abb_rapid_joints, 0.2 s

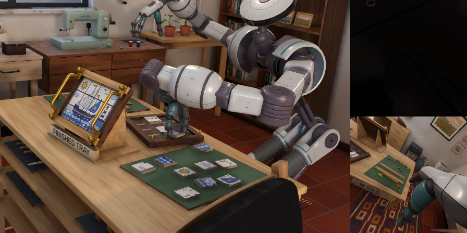R joints 13 91 59 123 96 -85 24, 560 -430 294, 0 0 -100, 98 21 0, 119, tips 21 -14 152, 30 130 154, 6 130 155. L joints 119 49 -79 95 117 -107 -90, 662 260 47, -2 18 -98, 82 57 9, 69, tips 21 -14 153, 30 -102 154, 5 -103 155. Torso joints 279. Base. Camera 1341 1846 693, -37 -87 -32, -93 36 8
T_ROB_R: MoveAbsJ [12.7,91.3,58.6,122.7,95.6,-84.8,23.8], vmax, fine, tool0;
T_ROB_R: g_MoveTo 119.0;
T_ROB_R: Set_thumb [21.3,-13.5,151.9];
T_ROB_R: Set_index [29.9,129.6,153.6];
T_ROB_R: Set_middle [5.7,130.3,154.5];
T_ROB_L: MoveAbsJ [119.3,49.5,-79.5,94.8,117.4,-107.5,-90.4], vmax, fine, tool0;
T_ROB_L: g_MoveTo 68.6;
T_ROB_L: Set_thumb [21.4,-13.6,152.9];
T_ROB_L: Set_index [29.8,-102.3,154.4];
T_ROB_L: Set_middle [5.5,-102.9,154.6];
Set_torso [278.8];
Set_base [0.0,0.0,0.0];

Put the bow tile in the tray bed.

T_ROB_R: Set_thumb [21.3,-13.4,152.0];
T_ROB_R: Set_index [30.0,129.5,153.6];
T_ROB_L: MoveAbsJ [119.1,49.8,-79.5,95.1,117.5,-107.7,-90.3], vmax, fine, tool0;
T_ROB_L: g_MoveTo 68.8;
T_ROB_L: Set_thumb [21.9,-13.7,153.4];
T_ROB_L: Set_index [29.8,-102.7,154.4];
T_ROB_L: Set_middle [5.4,-103.4,154.5];
Set_base [0.0,-0.1,0.0];
